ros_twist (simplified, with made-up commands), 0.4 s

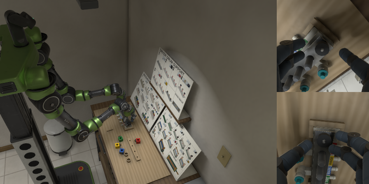R 585 -29 82, 0 0 -100, -98 -18 0, 32, tips 0 -26 145, 12 28 147, -12 16 144. L 586 163 83, 0 -1 -100, 81 58 -1, 56, tips 0 36 146, 12 -36 147, -12 -38 147. Base. Camera 172 -1090 1353, 31 70 -65, 92 -38 4

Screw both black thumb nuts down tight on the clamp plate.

right_twist: {linear: {x: 0.002, y: 0.000, z: -0.001}, angular: {x: 0.00, y: 0.00, z: 0.00}}
right_gripper: {position: 0.055}
right_thumb: {thumb_x: 0.000, thumb_y: 0.004, thumb_z: 0.001}
right_index: {index_x: 0.000, index_y: -0.005, index_z: -0.001}
right_middle: {middle_x: 0.000, middle_y: 0.014, middle_z: 0.001}
left_twist: {linear: {x: 0.002, y: -0.001, z: -0.002}, angular: {x: 0.00, y: 0.00, z: 0.00}}
left_gripper: {position: 0.056}
left_thumb: {thumb_x: 0.000, thumb_y: 0.000, thumb_z: 0.000}
left_index: {index_x: 0.000, index_y: 0.003, index_z: 0.000}
left_middle: {middle_x: 0.000, middle_y: 0.003, middle_z: 0.000}
cmd_vel: {linear: {x: -0.001, y: 0.000}, angular: {z: 0.000}}
